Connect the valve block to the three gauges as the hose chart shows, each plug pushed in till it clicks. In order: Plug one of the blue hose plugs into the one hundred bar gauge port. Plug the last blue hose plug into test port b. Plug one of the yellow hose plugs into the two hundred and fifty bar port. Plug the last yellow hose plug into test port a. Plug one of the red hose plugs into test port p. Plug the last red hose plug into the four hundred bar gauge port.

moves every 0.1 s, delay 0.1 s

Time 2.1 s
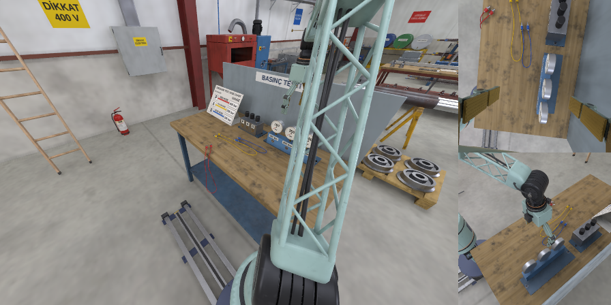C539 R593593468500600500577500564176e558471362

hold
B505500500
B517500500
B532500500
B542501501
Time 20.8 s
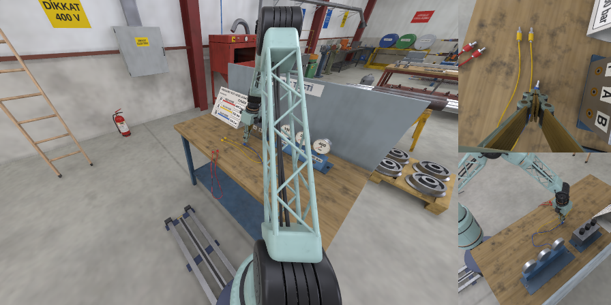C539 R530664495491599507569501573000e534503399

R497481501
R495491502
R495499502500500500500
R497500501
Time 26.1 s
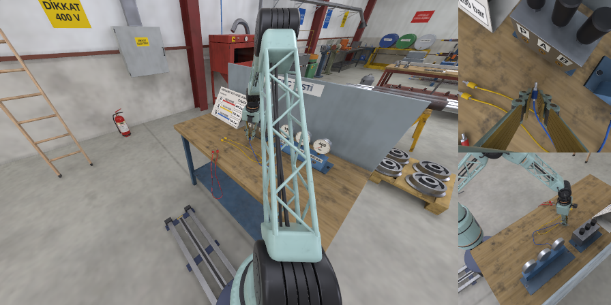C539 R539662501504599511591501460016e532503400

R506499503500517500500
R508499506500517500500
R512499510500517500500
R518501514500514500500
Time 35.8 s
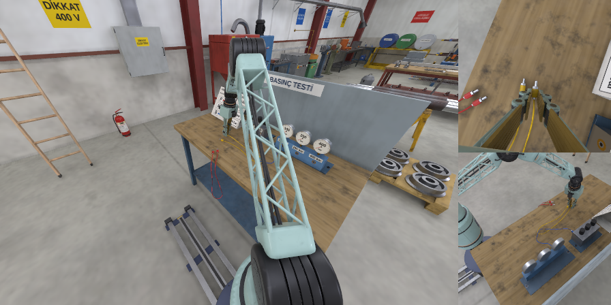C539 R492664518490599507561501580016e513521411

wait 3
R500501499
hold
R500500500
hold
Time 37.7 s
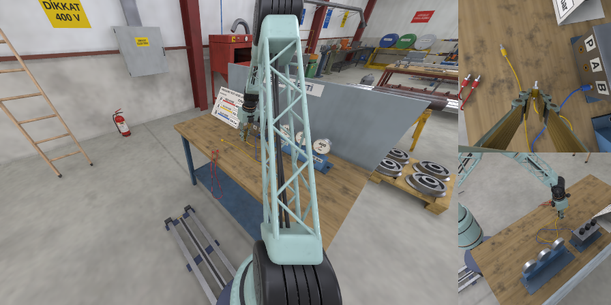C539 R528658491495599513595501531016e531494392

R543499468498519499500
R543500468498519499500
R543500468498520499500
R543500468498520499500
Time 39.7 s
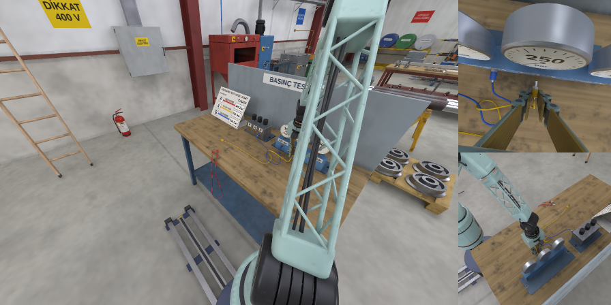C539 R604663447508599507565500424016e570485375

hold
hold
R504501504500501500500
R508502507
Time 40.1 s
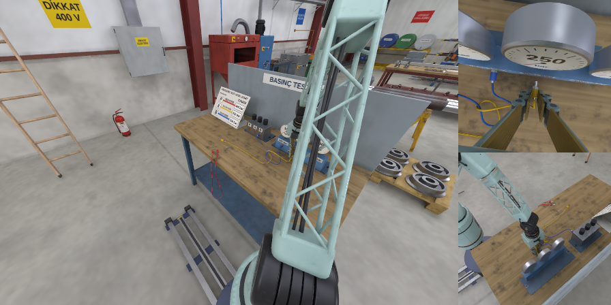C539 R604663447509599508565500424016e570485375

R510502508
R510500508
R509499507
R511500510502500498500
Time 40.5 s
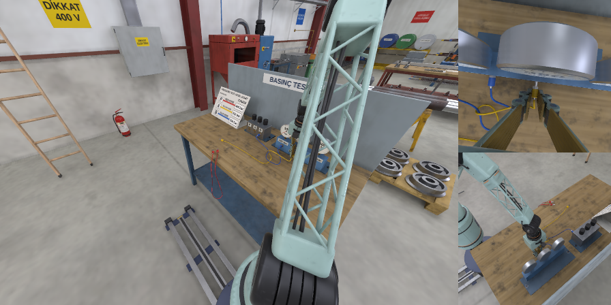C539 R607664450508600506564500423016e572487377

R513500513
R514500513
R512500510
R510500509
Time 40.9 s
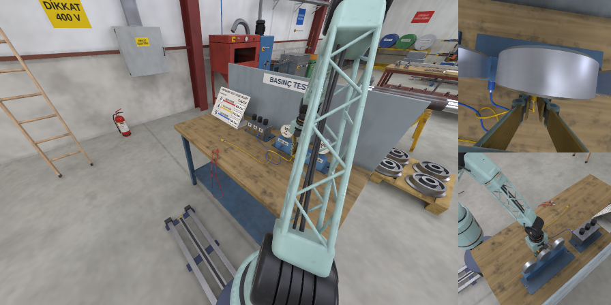C539 R609664452506600504564499423016e574489378

hold
hold
R503498503
R501498500
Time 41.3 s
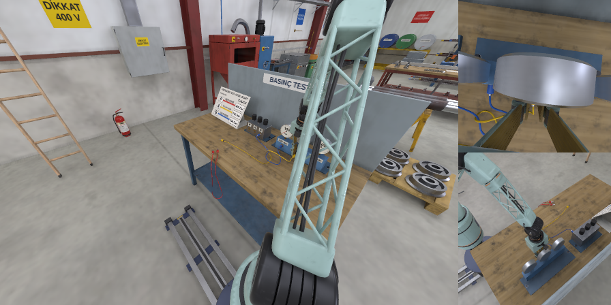C539 R611664453508599506564500423016e574489378

R500498499
R498499499
hold
hold
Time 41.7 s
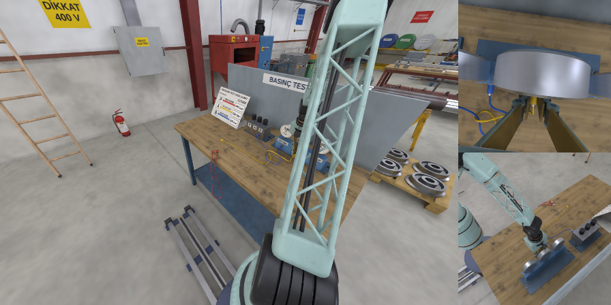C539 R610664452509599508564500423016e573488377

hold
hold
R492500493
R484501487
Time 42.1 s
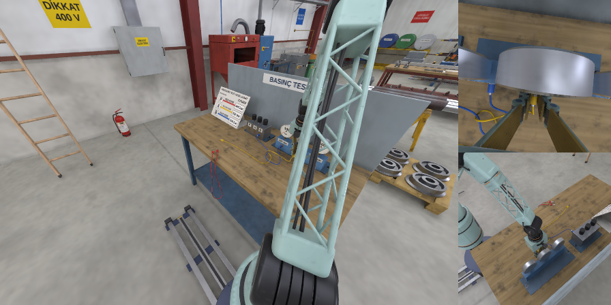C539 R610664452509599508564500423016e573488377

R479504483
R481509484
R486516488
R492519493
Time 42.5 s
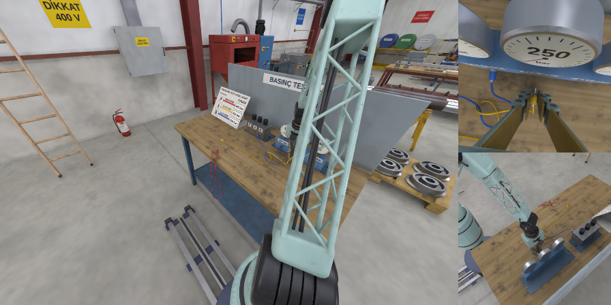C539 R602666446510599509564500423016e569485376

R497518497
R499512499
R500507500
R500505500500500500514
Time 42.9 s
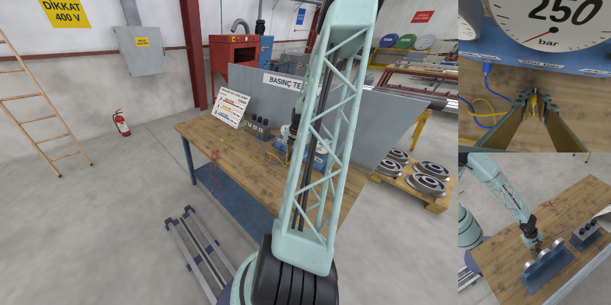C539 R600673444509599508564500423016e570489379

R500504500500500500509
hold
hold
hold
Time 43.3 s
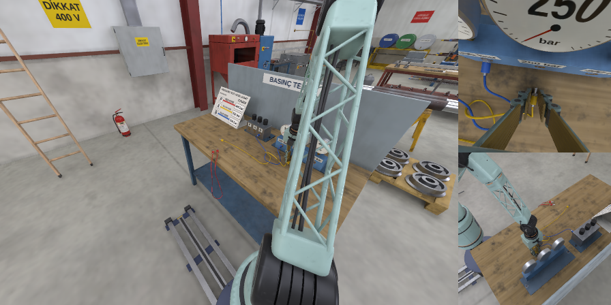C539 R600674444509599507564500423025e570489380

R500500500
R499500500
R496501497
R493501495
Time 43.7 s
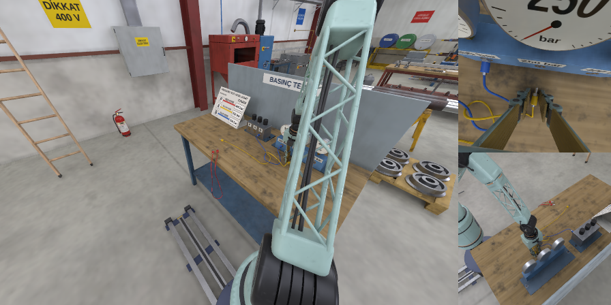C539 R600674444509599508564500423025e570489380

R492501493
R493502493
R494502493
R496501496
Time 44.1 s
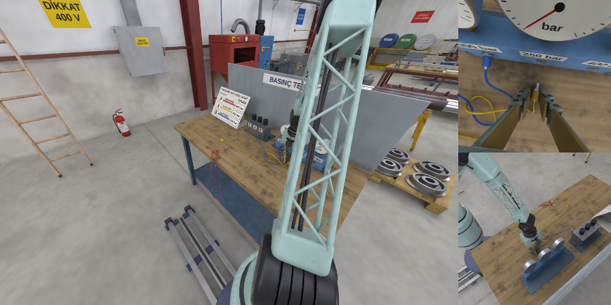C539 R597674442509599508564500423025e568488379

hold
hold
hold
R502502500
R504503501500500500490
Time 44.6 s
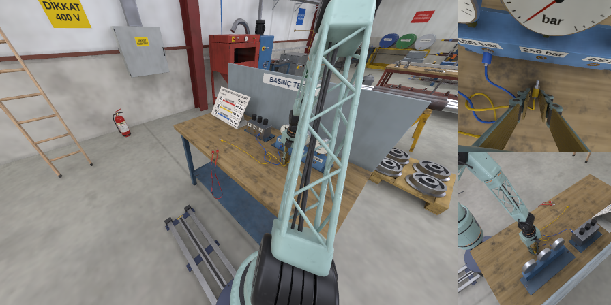C539 R596674441509599508564500423025e568488379

R504503501500500500490
R503503501500500500490
R501503500500500499490
R501502500500500499492
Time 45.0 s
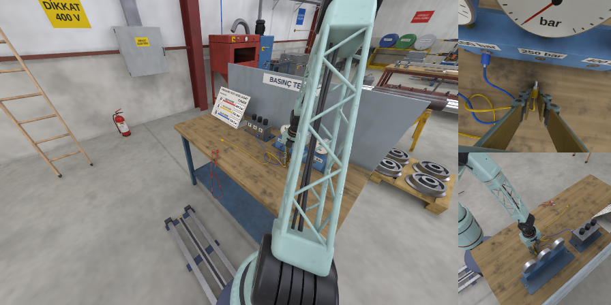C539 R597674441508599507564500423016e569488379

R501502500500500500492
R501502500500500500492
hold
hold
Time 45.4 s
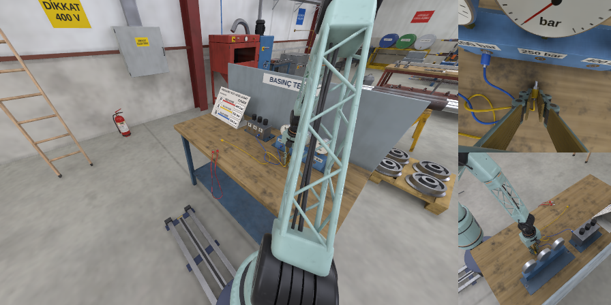C539 R597674441509599508564500423015e569488379

R502489501
R504477503
R508473507
R513480513
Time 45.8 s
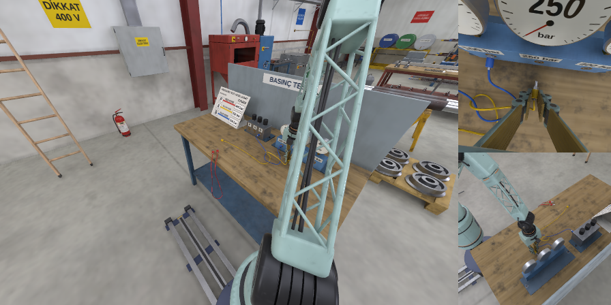C539 R598668442509599508564500423015e568485377

R513491512
R510496509
R507500506
R504499503
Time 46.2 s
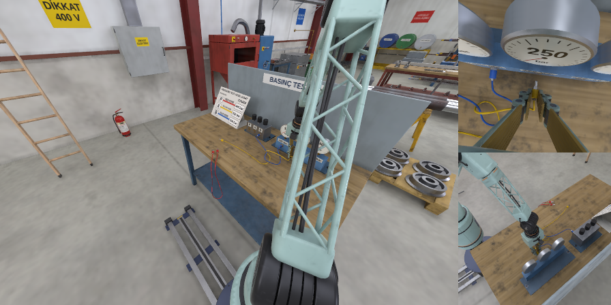C539 R603664446509599507564500423015e569485375

hold
hold
hold
R504500502
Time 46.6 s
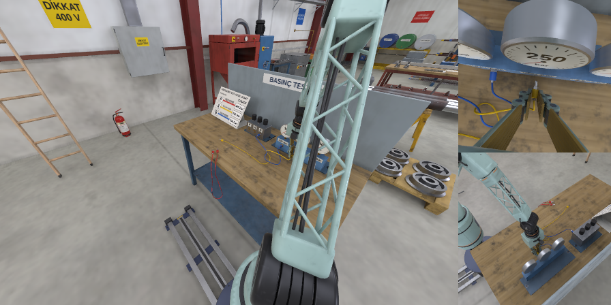C539 R604664447509599508564500423015e570485375

R508500505
R509500506
R507500506
R505499504501499500500
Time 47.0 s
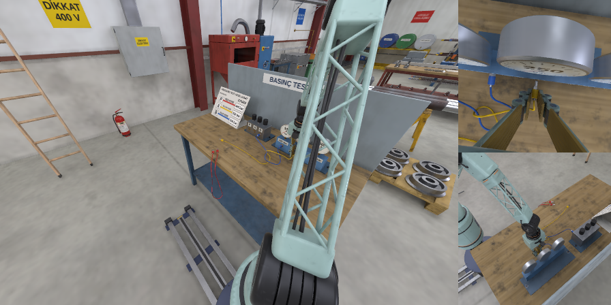C539 R607664449509599507564500423015e571486376

R504500503
hold
hold
R502501501
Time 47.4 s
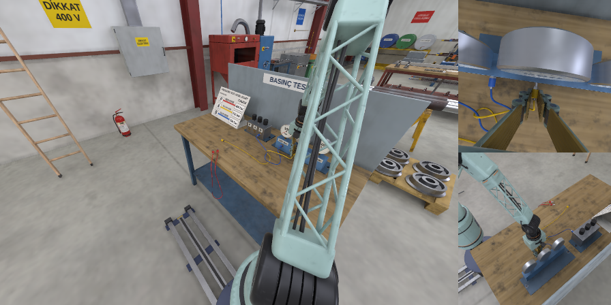C539 R608664450509599508565501424015e572486376

hold
hold
R501501500
hold
R504501502
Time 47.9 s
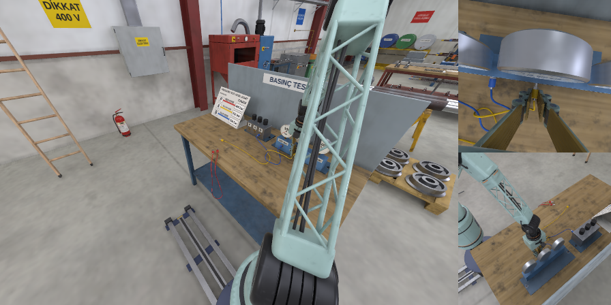C539 R608663450509599508565501424015e572486376

R507501504
R508501505
R508502505
R509502506
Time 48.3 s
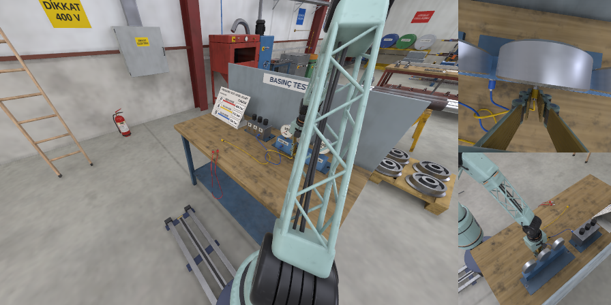C539 R609663451507599507565501424015e573487376

R510502507
hold
R507500504
R504500501
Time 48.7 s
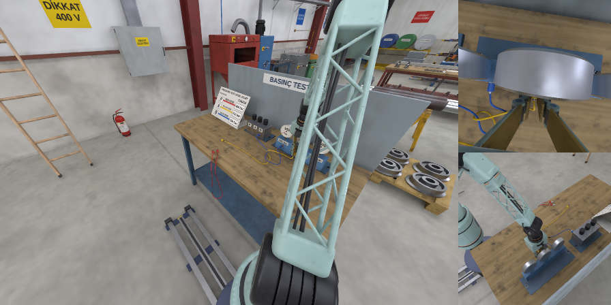C539 R610664452507599507565501424015e574488377

R502500499
R501500498
R500499497
hold
